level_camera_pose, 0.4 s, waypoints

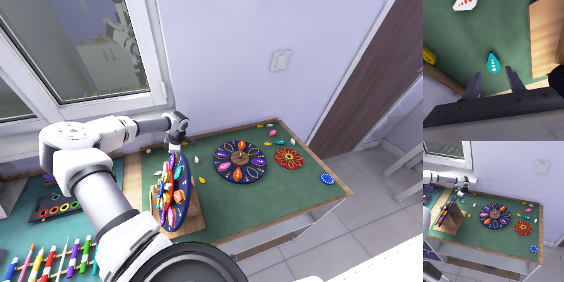R -188 621 508, -26 96 -3, 11 0 -99, 52. Base. Camera 1438, 0 71 71, 100 0 0
R453655377474596497511500401052 B500500500

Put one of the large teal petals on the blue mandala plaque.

R449655376500600501506501400052
